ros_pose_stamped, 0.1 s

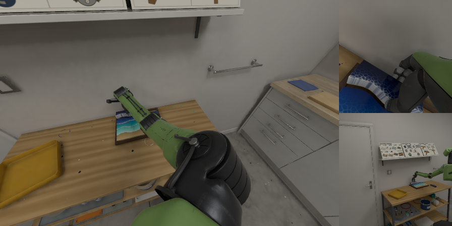R 670 -400 913, -10 11 -99, 73 -67 -15, 43, tips 15 18 124, 24 76 125, 6 76 125, -10 43 56. Base. Head -57 46. Camera 94 -69 1505, 38 -59 -72, -84 -54 0
pose: {position: {x: 0.6704, y: -0.3995, z: 0.9128}, orientation: {x: -0.913, y: -0.401, z: 0.024, w: 0.069}}
gripper: {position: 0.0427}
thumb: {thumb_x: 0.0150, thumb_y: 0.0184, thumb_z: 0.1245}
index: {index_x: 0.0239, index_y: 0.0759, index_z: 0.1252}
middle: {middle_x: 0.0057, middle_y: 0.0764, middle_z: 0.1252}
ring: {ring_x: -0.0103, ring_y: 0.0432, ring_z: 0.0555}
base: {forward: 0.0000, left: 0.0000, turn_left: 0.000}
head: {pan: -1.000, tilt: 0.801}

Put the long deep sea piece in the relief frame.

pose: {position: {x: 0.6700, y: -0.3991, z: 0.9106}, orientation: {x: -0.912, y: -0.404, z: 0.023, w: 0.063}}
gripper: {position: 0.0279}
thumb: {thumb_x: 0.0184, thumb_y: 0.0568, thumb_z: 0.1112}
index: {index_x: 0.0215, index_y: 0.0559, index_z: 0.1203}
middle: {middle_x: 0.0060, middle_y: 0.0564, middle_z: 0.1183}
ring: {ring_x: -0.0102, ring_y: 0.0433, ring_z: 0.0554}
base: {forward: 0.0001, left: 0.0000, turn_left: 0.000}
